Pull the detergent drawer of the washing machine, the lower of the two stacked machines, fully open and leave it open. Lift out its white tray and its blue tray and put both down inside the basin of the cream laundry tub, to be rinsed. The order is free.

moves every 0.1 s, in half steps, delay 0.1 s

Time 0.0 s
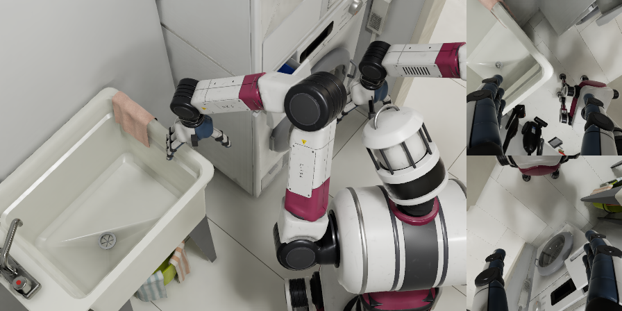C564 R573872461500600500400500492126t500425645i523574647m500574647r477574647e632775425 L464862431500600500600500508126t500576645i523426647m500426647r477426647e530767407

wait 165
R499500501t500506500i500494500m500494500r500494500
R496502504t500512500i500488500m500488500r500488500
Ri500489500m500489500r500489500
Rt500509499i500490499m500490499r500490499
Rt500507499i500489499m500489499r500489499
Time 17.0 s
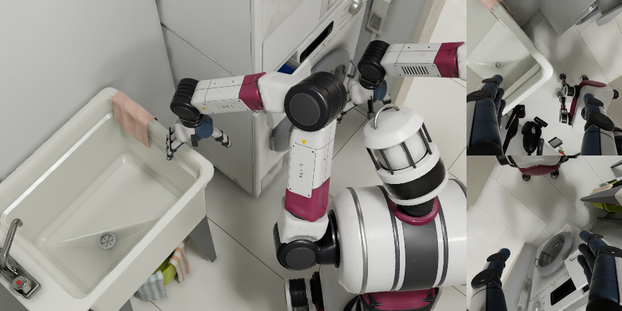C564 R572872462500600500400500492114t500433646i523565647m500565647r477565647e631775426 L464862431500600500600500508126t500576645i523426647m500426647r477426647e530767407

Rt500506500i500489500m500489500r500489500
Rt500506500i500488500m500488500r500488500
Rt500507500i500487500m500487500r500487500
R497504503t500508500i500488500m500488500r500488500
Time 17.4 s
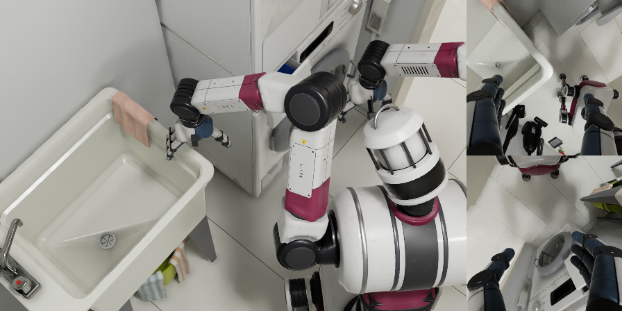C564 R572872462500600500400500492092t500441645i523550647m500550647r477550647e631775426 L464862432500600500600500508126t500576645i523426647m500426647r477426647e530767407

R490510507504504502500t500509500i500489500m500489500r500489500e503512514
R480520514508508503500t500510500i500495500m500495500r500495500e505526528
R468528522510512507500t500510500i500496500m500496500r500496500e502540540
R456536532513518510500t500511500e506554550
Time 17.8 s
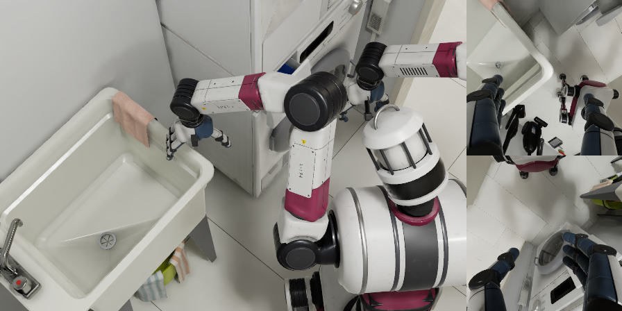C564 R570875464499600503400499495070t500450645i523538647m500538647r477538647e632778429 L464862431500600500600500508126t500576645i523426647m500426647r477426647e530767407

R444538537515522516500t500510499i500498500m500498500r500498500e509564555
R434536541517528523500t500502500i500497500m500497500r500497500e510576557
R427532545516532531500t500508499i500493499m500493499r500493499e514584555
R424526551515538538500t500502500i500499500m500499500r500499500e516588551
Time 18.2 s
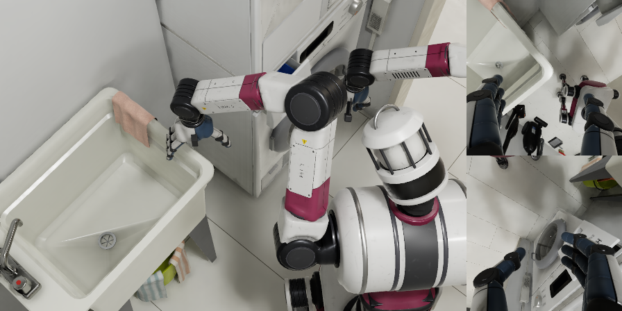C564 R559882471490599513401488510058t500460645i523536647m500536647r477536647e633792440 L464862431500600500600500508126t500576645i523426647m500426647r477426647e530768408

R427520554513540543500t500509499i500497500m500497500r500497500e516592546
R434514552510540543500t500501500i500503500m500503500r500503500e516590537
R444508551508540543500e516584529
R458504546505536540500i500503500m500503500r500503500e514574523
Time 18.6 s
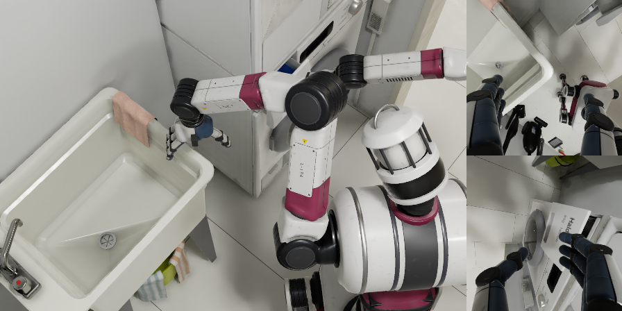C564 R543887483469591528415461535050t500465645i523532646m500532646r477532646e636811450 L464862432500600500600500508126t500576645i523426647m500426647r477426647e531768408

R469504540502530534500e514562517
R480502531502522526500t500499500e510546510
R490500518501514516500e507526504
R496498507501506507500e504510502
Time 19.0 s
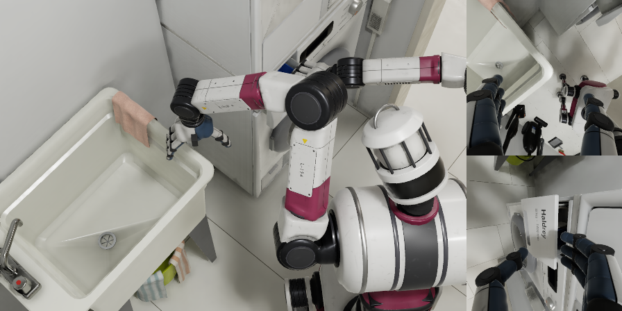C564 R536887491457582537435443550053t500464645i523535646m500535646r477535646e638824453 L464862432500600500600500508126t500576645i523426647m500426647r477426647e531768408

hold
hold
hold
hold
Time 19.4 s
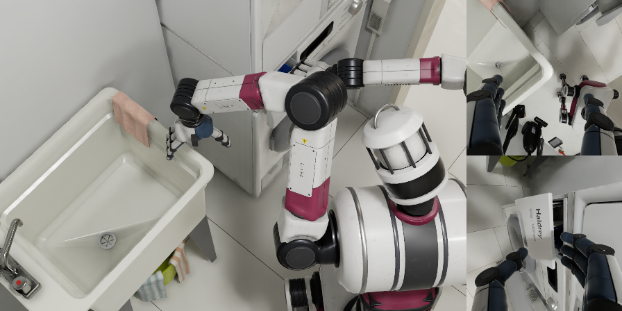C564 R535887493455580539440440552054t500464645i523535646m500535646r477535646e638825454 L464862432500600500600500508126t500576645i523426647m500426647r477426647e530768408

hold
hold
hold
hold
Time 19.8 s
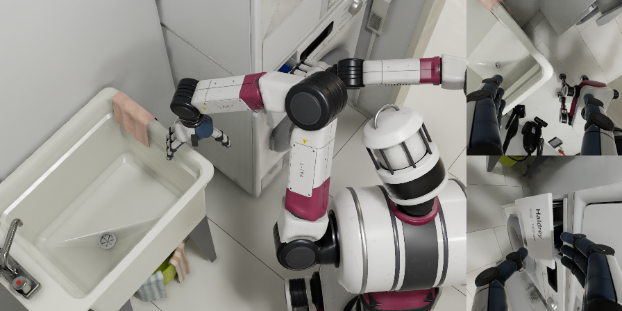C564 R535887493455580539440440552054t500464645i523535646m500535646r477535646e638825454 L464862431500600500600500508126t500576645i523426647m500426647r477426647e531768408

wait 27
R493508513 Lt500497500i500503500m500503500r500503500
R487518527 Lt500489500i500511500m500511500r500511500
R479528536 Lt500488500i500512500m500512500r500512500
R478536541 Lt500490500i500511500m500511500r500511500
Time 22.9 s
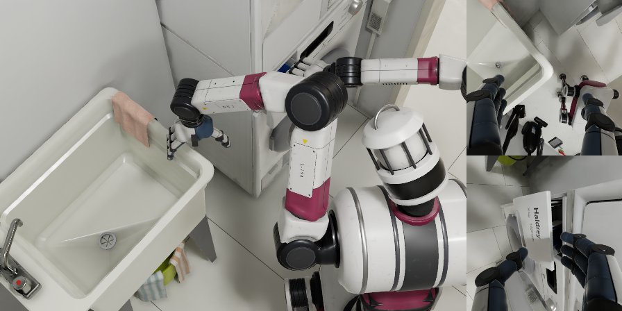C564 R534889495455580539439440552054t500464645i523535646m500535646r477535646e636827454 L464862431500600500600500508124t500572645i523430647m500430647r477430647e531768408

R482542534 Lt500492500i500510500m500510500r500510500
R490548521e483538500 Lt500493500i500504500m500504500r500504500
R496548510 Li500504500m500504500r500504500
R500546503 Lt500502500i500501500m500501500r500501500
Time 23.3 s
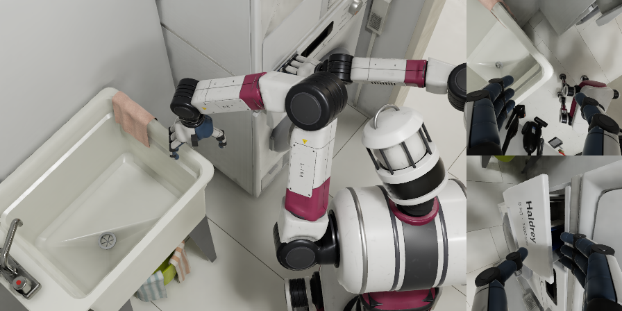C564 R530897502455580539439440552054t500464645i523535646m500535646r477535646e630834454 L464862431500600500600500508100t500560646i523443647m500443647r477443647e531768408

R506536494 Lt500495501i500506500m500506500r500506500
R514526486 Lt500498499i500501500m500501500r500501500
R523512481 Lt500493500i500503500m500503500r500503500
R532504475 Lt500486500i500507500m500507500r500507500
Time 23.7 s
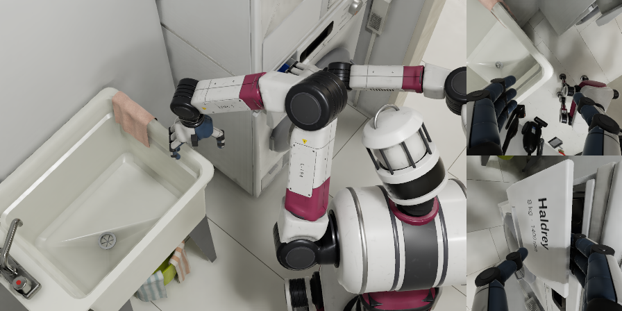C564 R531905501455580539439440552054t500464645i523535646m500535646r477535646e631837454 L464862431500600500600500508093t500557646i523447647m500447647r477447647e531768408

R545502463e552492505 Lt500500499i500501500m500501500r500501500
R558500453i500498500m500498500r500498500e568492504 Li500497500m500497500r500497500
R570500443
R578500437r500497500
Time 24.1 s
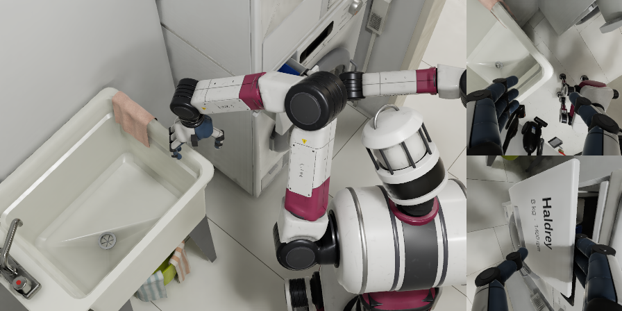C564 R540906494454580540440440552056t500464645i523537646m500537646r477537646e641836455 L464862432500600500600500508087t500553645i523449647m500449647r477449647e530768408

R582500432m500497500
R582502432i500497500e584498489
R581502434r500497500e584502486
R578502434e580502482
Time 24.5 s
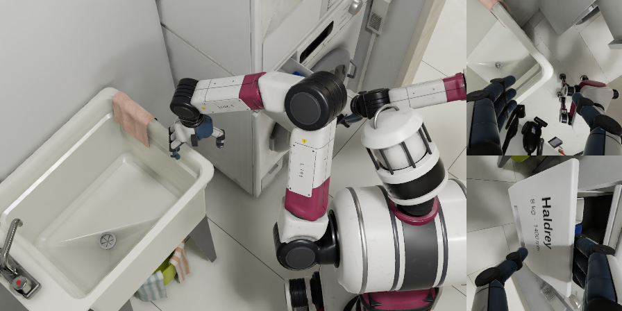C564 R557906480454580540440440552055t500464645i523536646m500536646r477536646e658833453 L464862432500600500600500508093t500556645i523446647m500446647r477446647e530768408

R569502442m500497500e568502482
R558502453
R542502465
R530502474
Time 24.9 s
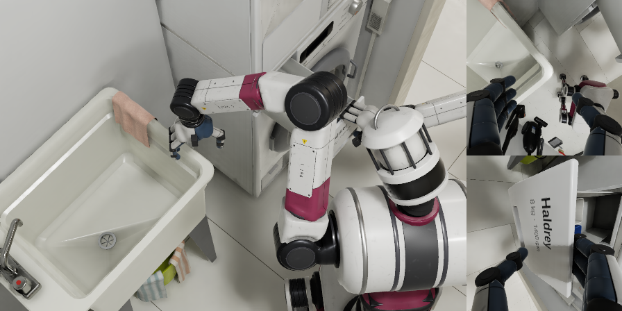C564 R571906468454580540440439552054t500464645i523535646m500535647r477535647e673834449 L464862431500600500600500508093t500556645i523446647m500446647r477446647e530768408

R523502481
R519502485r500497500
R512502489
hold
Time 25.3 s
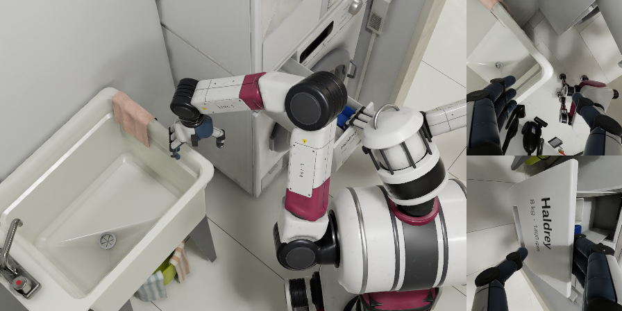C564 R576906463454580540440440552054t500464645i523535647m500535647r477536647e678834447 L464862432500600500600500508093t500556645i523446647m500446647r477446647e530768408

Ri500497500r500496500
Rm500496500
Ri500496500r500495500
Ri500495500m500495500r500494500
hold
Rm500494500r500493499
R503502497501498501500i500494500
R500500500t500492500i500502500m500502500r500501499 Lt500491500i500506500m500506500r500506500
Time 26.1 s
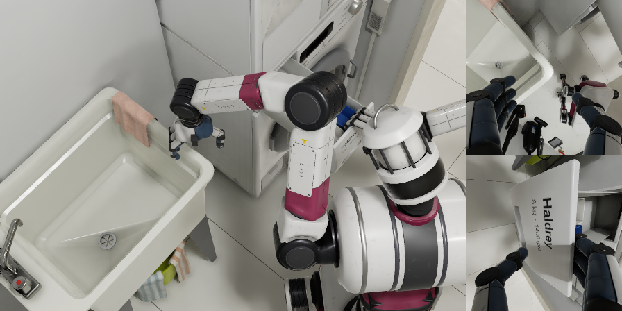C564 R577906463455580539439440553056t500464645i523537647m500537647r477537647e678834447 L464862432500600500600500508093t500556645i523446647m500446647r477446647e530768408

R493500507t500489500i500507500m500507500r500506500 Lt500486500i500511500m500511500r500511500
R486490511i500509500m500508500r500508500 Li500511500m500511500r500511500
R486468514m500507499r500508500 Lt500493500i500511500m500511500r500511500
R491448508r500505500 Lt500496500i500511500m500511500r500511500
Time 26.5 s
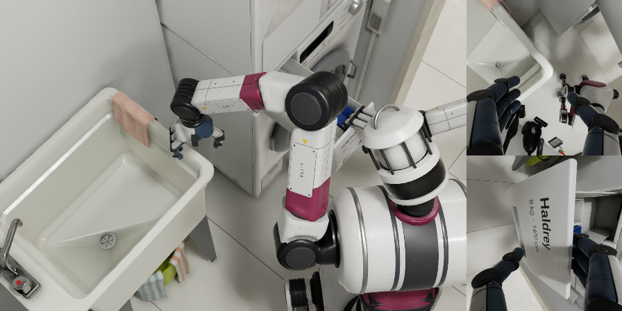C564 R575905464454580539439440552068t500456645i523542647m500542647r477541647e677833448 L464862432500600500600500508074t500546645i523454647m500454647r477454647e531768408

R497440503 Lt500497500i500512500m500512500r500512500
R510440504m500501500 Lt500495500i500512500m500512500r500512500
R534446512 Lt500489500i500505500m500505500r500505500
R559456521e564476463 Lt500488500i500506500m500506500r500506500
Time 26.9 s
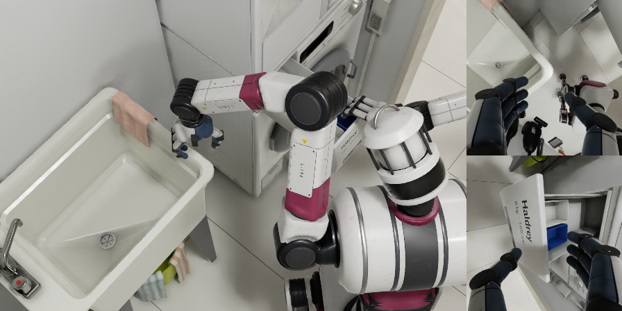C564 R575895465454580539439440552074t500453645i523545647m500545646r477545647e678824446 L464862431500600500600500508059t500542645i523465647m500465647r477465647e530768408

R581472527e580490451 Lt500492500i500501500m500501500r500501500
R593484530e586498442 Lt500497499i500506499m500506499r500506499
R596486533e583502437 Lt500498500i500502500m500502500r500502500
R591488532e573504438 Lt500496499i500502499m500502499r500502499
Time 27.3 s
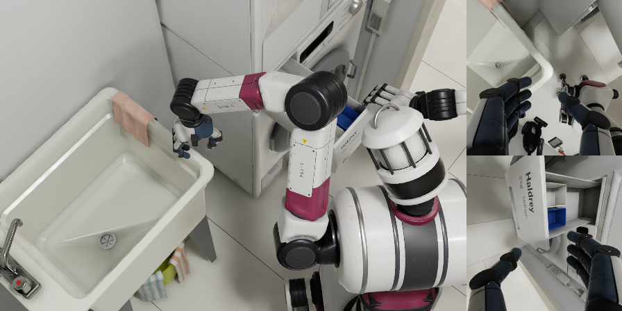C564 R588887469454580539439439551075t500453645i523545647m500546646r477545647e694821436 L464862432500600500600500508044t500532645i523471647m500471647r477471647e530768408

R581490527e562508443 Lt500489498i500504499m500504499r500504499
R565492521 Lt500500501i500501500m500501500r500501500
R545494515 Lt500496500i500502500m500502500r500502500
R529496511 Lt500502501i500498501m500498501r500498501
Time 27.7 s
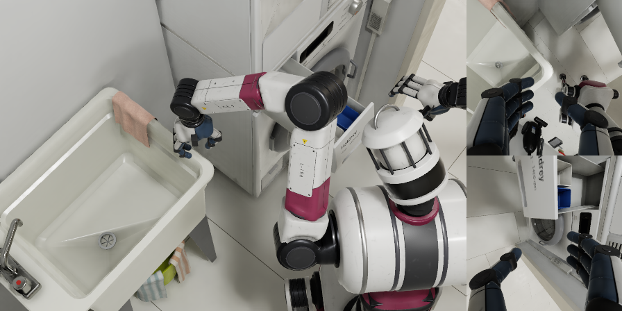C564 R608884476454579539439439551075t500453645i523545647m500546646r477545647e708823424 L464862432500600500600500508033t500526644i523475646m500475646r477475646e530768408

hold
hold
R500500500 Li500499500m500499500r500499500
R500500500
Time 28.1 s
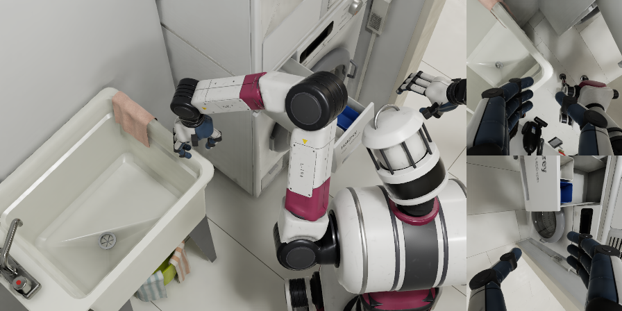C564 R612883477454580539439439551075t500453645i523545647m500546646r477545647e710823421 L464862432500600500600500508036t500527645i523474647m500474647r477474647e531768408

hold
L501502501
L507506504499504499500
L518514513496512493500
L532524522495522489500e489502505
